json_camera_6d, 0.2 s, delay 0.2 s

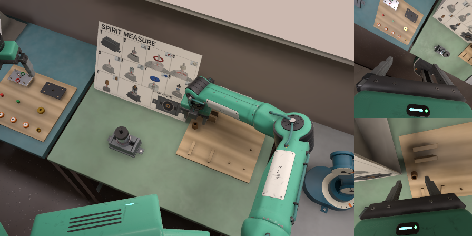R 71 1 1399, -1 45 89, 93 34 -16, 64. L -489 -137 1068, 1 44 90, 100 5 -3, 110. Base. Camera 1326, 0 -45 -89
{"right": {"position": [0.071, 0.001, 1.399], "rotation": [0.374, -0.825, 0.424, 0.927, 0.337, -0.163], "gripper": 0.064}, "left": {"position": [-0.489, -0.137, 1.068], "rotation": [0.056, -0.894, 0.444, 0.998, 0.047, -0.031], "gripper": 0.110}, "base": [0.000, 0.000, 0.000]}

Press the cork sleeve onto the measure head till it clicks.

{"right": {"position": [0.071, 0.004, 1.403], "rotation": [0.369, -0.828, 0.422, 0.929, 0.332, -0.161], "gripper": 0.039}, "left": {"position": [-0.489, -0.137, 1.068], "rotation": [0.056, -0.894, 0.444, 0.998, 0.047, -0.031], "gripper": 0.110}, "base": [0.000, 0.000, 0.000]}
